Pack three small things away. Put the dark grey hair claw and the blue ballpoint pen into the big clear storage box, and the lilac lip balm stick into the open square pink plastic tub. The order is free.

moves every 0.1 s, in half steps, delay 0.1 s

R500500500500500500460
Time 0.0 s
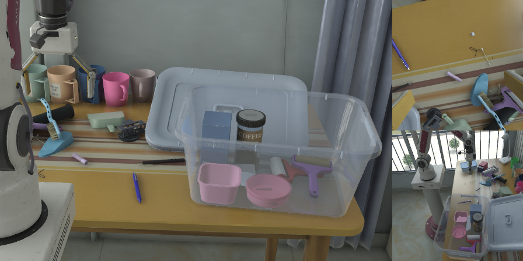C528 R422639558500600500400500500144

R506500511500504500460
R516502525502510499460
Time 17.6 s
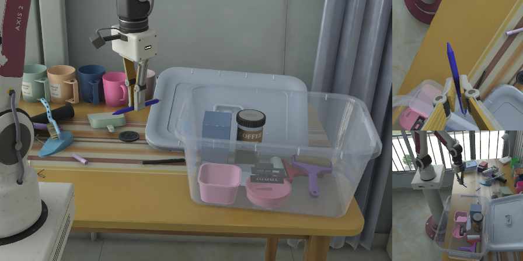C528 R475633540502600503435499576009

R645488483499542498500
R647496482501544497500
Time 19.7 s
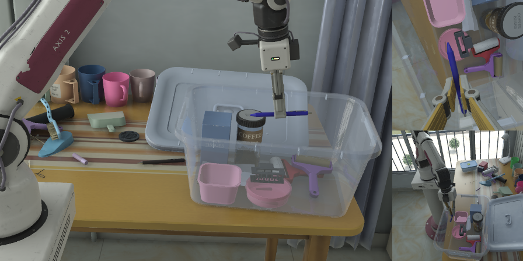C528 R554631531519598507509491599009

R507608505485490510500
R508632507483490511500
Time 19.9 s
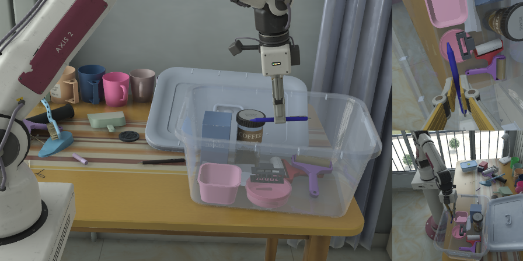C528 R555635531517598505507494600009

R509644504483488511500
R509646500486492512500
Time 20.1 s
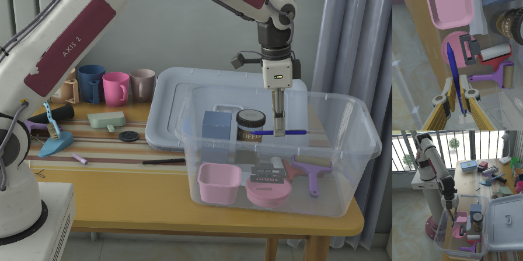C528 R555645532514599501505498600009

R507642496489496513500
R506622494
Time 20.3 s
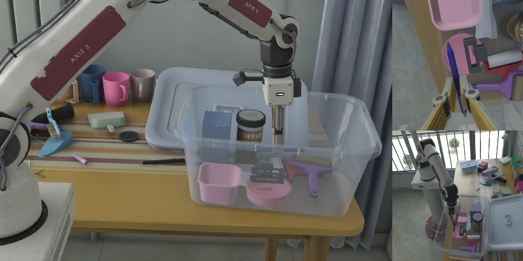C528 R556657532510599497502503600009

R506600494494500506500
R504578495
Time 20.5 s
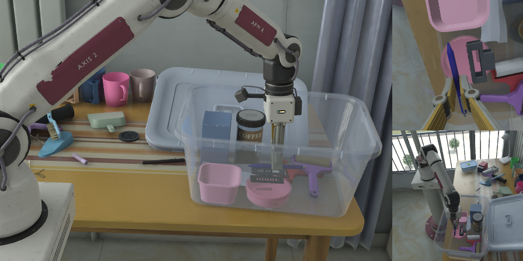C528 R557668532507600494501506600009

R504560495
R501538497500500500500
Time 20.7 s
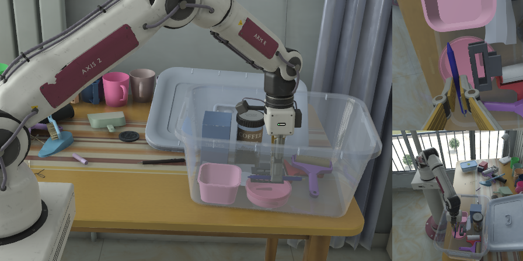C528 R557675531506600493501507600009

R501520497
hold
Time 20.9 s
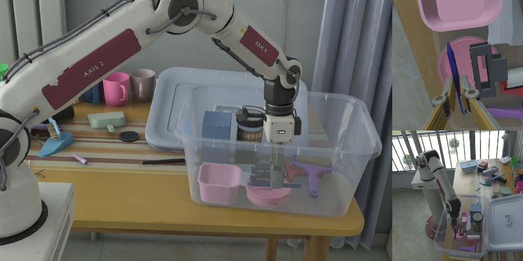C528 R557679531506600492501507600009

hold
hold
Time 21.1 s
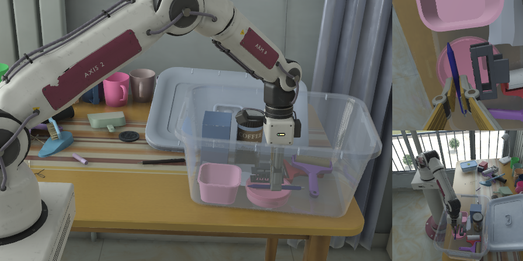C528 R557680531506600493501507600009

R500500500500500500513
hold
hold
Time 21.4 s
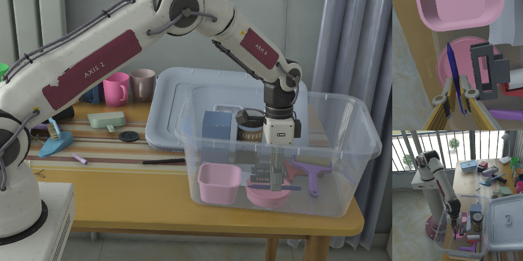C528 R557680531506600493501507600009

hold
hold
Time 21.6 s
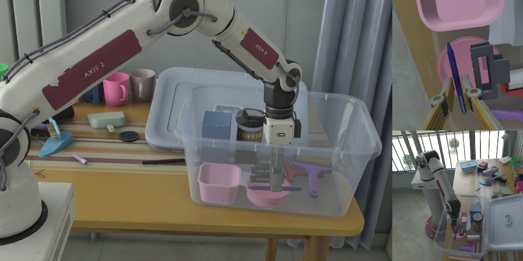C528 R557680531506600493501507600022

hold
R500496500
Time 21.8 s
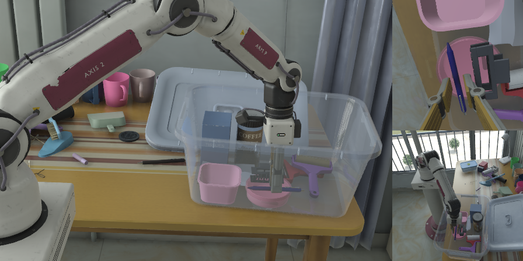C528 R557680531506600493501507600022

R499480503
R497456504
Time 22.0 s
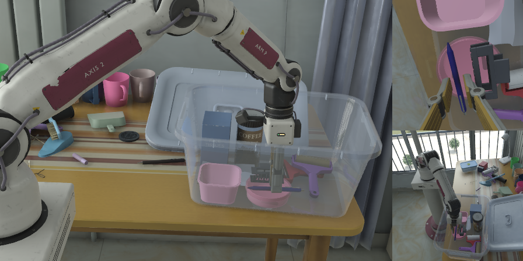C528 R557680531506600493501507600022

R495422507503500496500
R495392507505500493500
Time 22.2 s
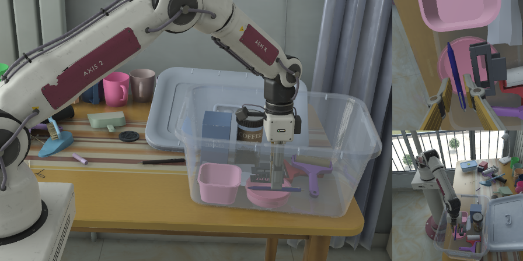C528 R557676531506600493501507600022

R494368510508498489500
R492356511509498488500
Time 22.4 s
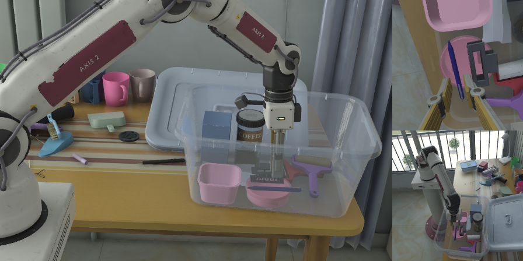C528 R557667532508599495501505600022

R493348513512502484500
R486350512514506483500
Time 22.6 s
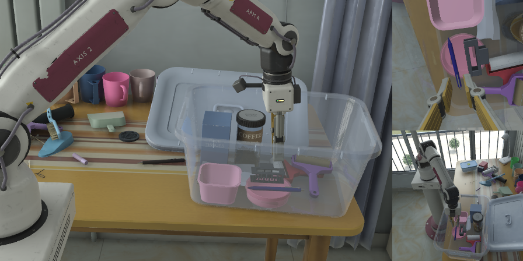C528 R556656533512599497501503600022

R464362513514512488500
R433384516512516493500
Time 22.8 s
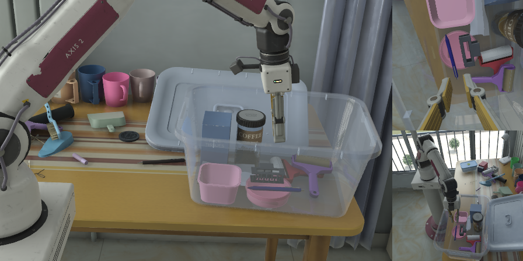C528 R555643534517599501503498600022

R396422518508518502500
R371456518504520507500
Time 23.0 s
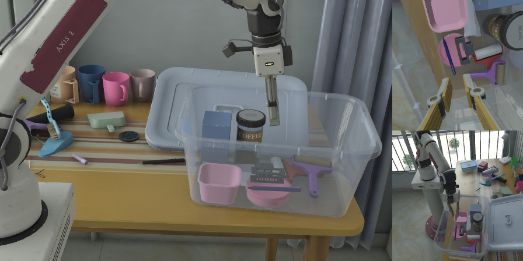C528 R550634535519598504507495600022

R355482517499520512500
R348494517499520514500
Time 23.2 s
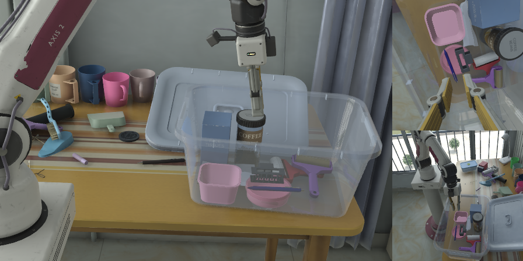C528 R539631537517598504513494599022

R345498516499520514500
R345500516499520514500
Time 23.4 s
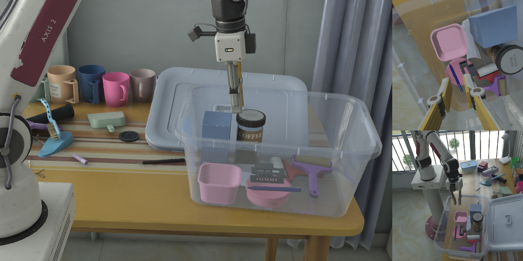C528 R527630538514599503518495598022

R345500516498520513500
R346504518498520513500
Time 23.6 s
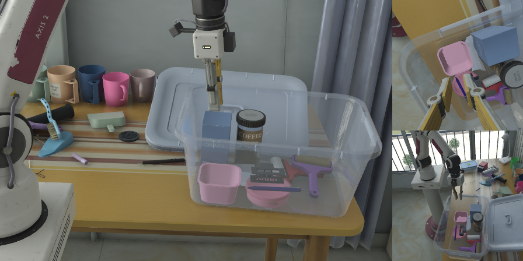C528 R515630539511599502524495597022

R346510522497520511500
R349518527495520512500
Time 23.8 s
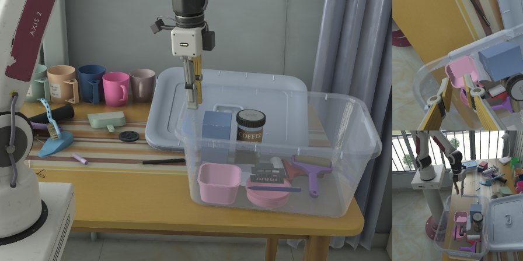C528 R503630541509600501529497596022

R354528536494518510500
R357540543496518509500
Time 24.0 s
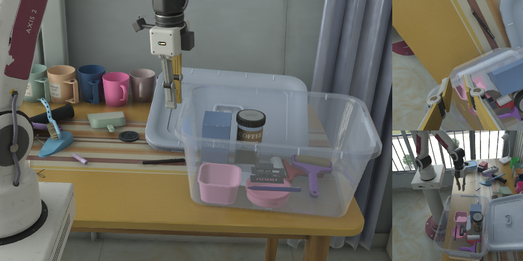C528 R491632543506600499535499594022

R365552553498520508500
R372562558500520504500
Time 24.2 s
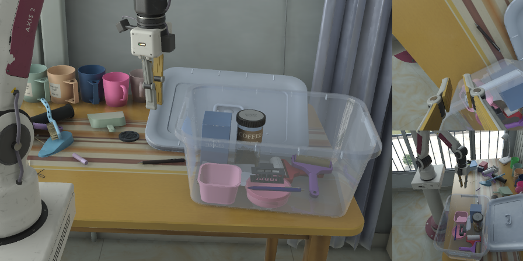C528 R479635546504600497539501592022

R379570566502520504500
R381574567502518504500
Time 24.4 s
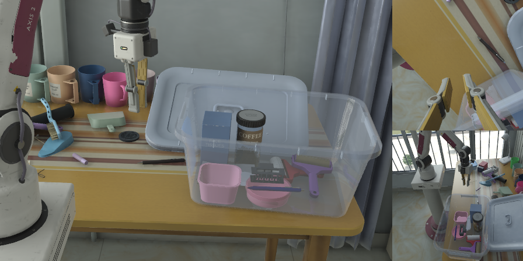C528 R469640551503600497544501590022

R383578570504518503500
R385578569504520503500
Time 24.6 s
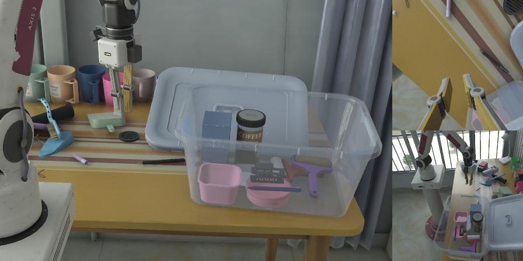C528 R460646556503600497549501587022

R385578569504520503500
R387578568504520503500
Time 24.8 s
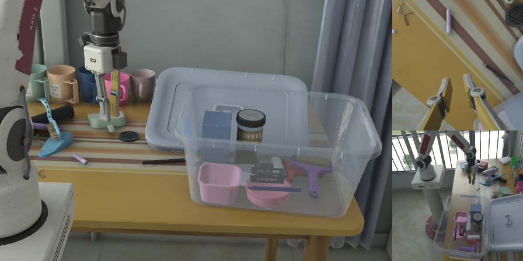C528 R451652562502600497554501584022

R392588565504518503500
R403598560504518503500
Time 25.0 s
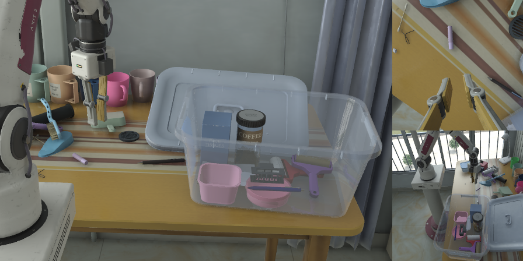C528 R442658567502600498558501581022

R424612548504518503500
R447618533504518503500
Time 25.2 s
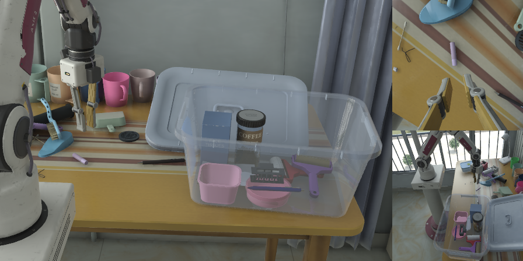C528 R434666572502600498562500578022

R471606518504516503500
R487584509
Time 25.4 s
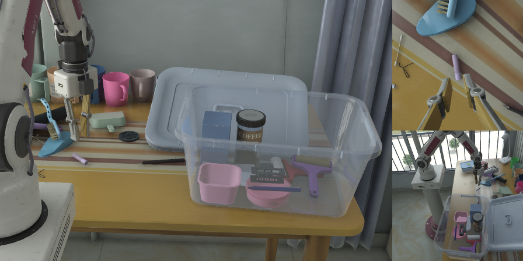C528 R430675575501600499566500575022

R496552502504506503500
hold
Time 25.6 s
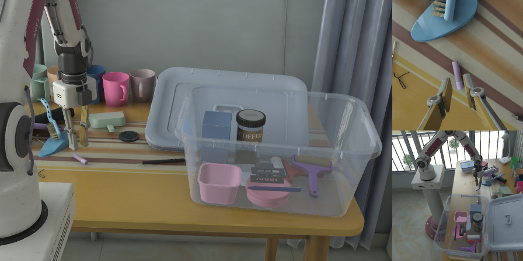C528 R429682575501600499568500573022

hold
hold
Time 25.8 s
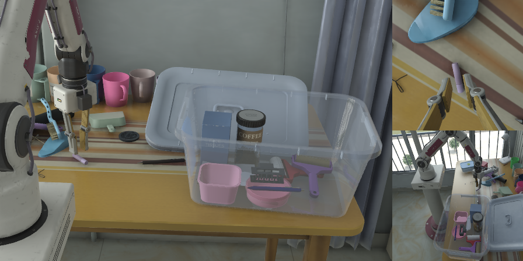C528 R429684575500600500569500573022

hold
R502514499500500500516
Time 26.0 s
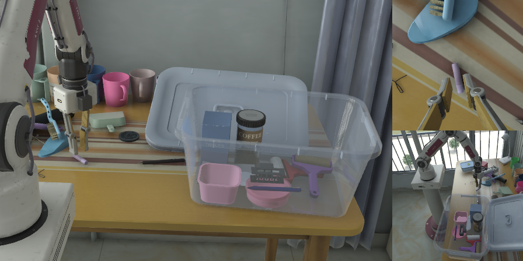C528 R429684575500600500569500573022

R503528496
R504538495
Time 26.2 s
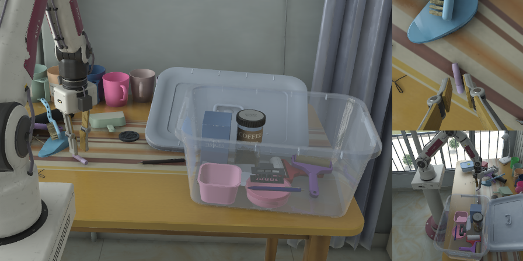C528 R429685575500600500569500573022

R503538496500502500500
R502528499
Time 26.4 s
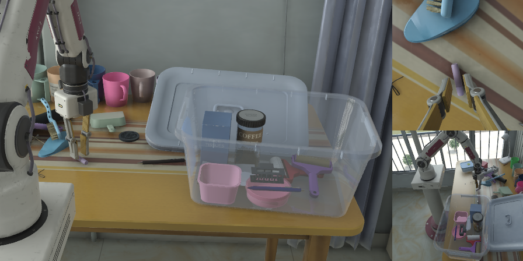C528 R429688575500600500569500573028

hold
hold
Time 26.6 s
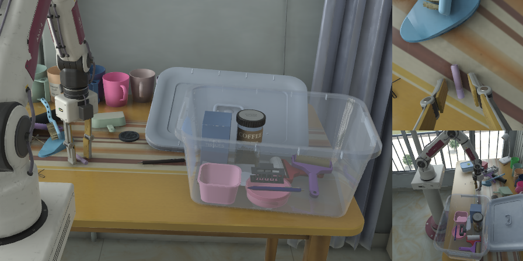C528 R429691574500600500569500572038

hold
hold
hold
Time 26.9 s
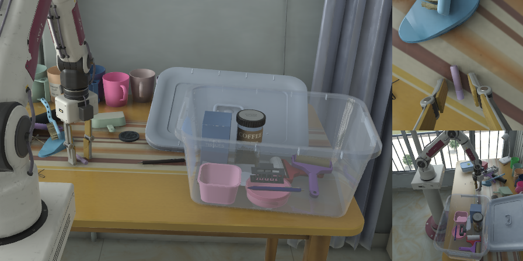C528 R429691574500600500569500572038

hold
R499500498500500500462
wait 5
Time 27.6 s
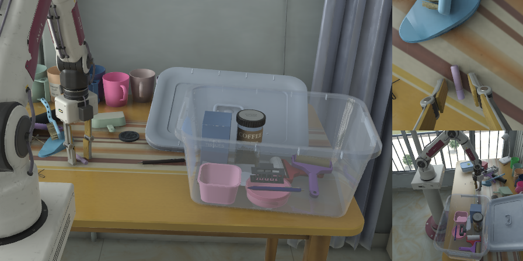C528 R429691574500600500569500572038

hold
hold
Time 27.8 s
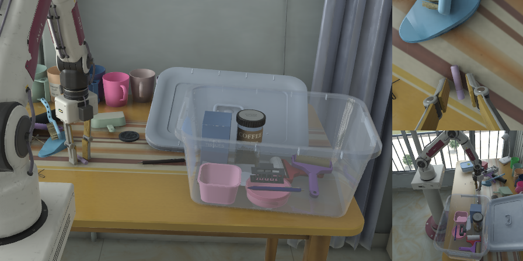C528 R429691574500600500569500572020

hold
hold
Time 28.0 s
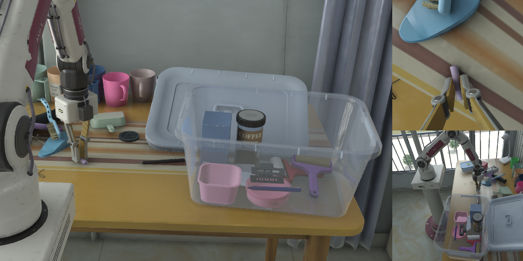C528 R429691574500600500569500572012

R500490500
R500472500
R503444501500502500500
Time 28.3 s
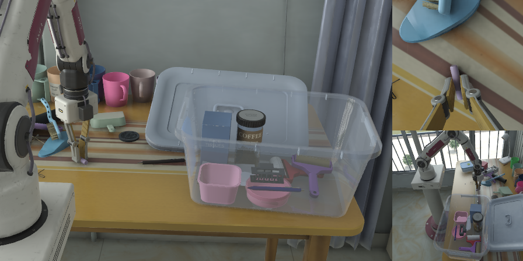C528 R429690574500600500569500572012

R503416501500510500500
R517398493500518500500
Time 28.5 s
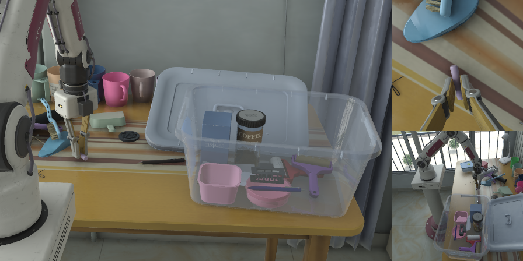C528 R429686574500600500570500572012

R541390483502524499500
R568392470502528499500
